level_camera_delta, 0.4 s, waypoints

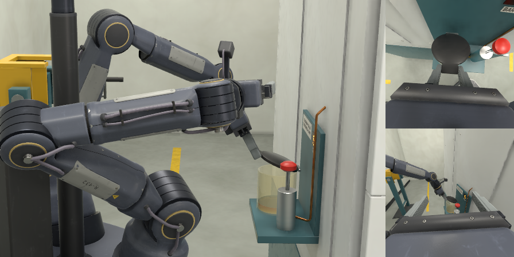R 101 242 1267, 28 7 96, 96 -12 -27, 110. L 170 480 1633, 48 88 0, 0 0 -100, 40. Camera 1542, 0 25 97, 100 -1 0

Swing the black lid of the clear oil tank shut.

R500500500 L492538500500500501495
